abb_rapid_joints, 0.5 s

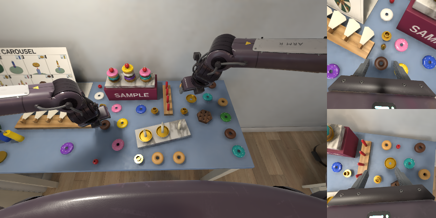R joints 104 40 -115 105 -57 -13 -40, 559 -141 137, 41 9 -91, 21 -98 0, 75. L joints 102 59 -126 121 -60 -32 -10, 456 276 69, 39 15 -91, 38 -93 0, 68. Torso joints 751. Base. Head -2 56. Camera 127 -2 630, 55 -2 -83, -4 -100 0
T_ROB_R: MoveAbsJ [104.4,40.1,-114.7,105.2,-56.7,-13.0,-39.6], vmax, fine, tool0;
T_ROB_R: g_MoveTo 75.3;
T_ROB_L: MoveAbsJ [102.5,58.5,-126.0,121.2,-60.2,-31.7,-10.2], vmax, fine, tool0;
T_ROB_L: g_MoveTo 68.3;
Set_torso [751.0];
Set_base [0.0,0.0,0.0];
Set_head [-2.1,56.1];

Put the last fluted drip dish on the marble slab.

T_ROB_R: MoveAbsJ [97.6,39.7,-117.5,93.3,-47.9,-11.9,-50.4], vmax, fine, tool0;
T_ROB_L: MoveAbsJ [102.5,58.6,-126.0,121.3,-60.3,-31.7,-10.1], vmax, fine, tool0;
Set_base [0.0,0.1,0.0];
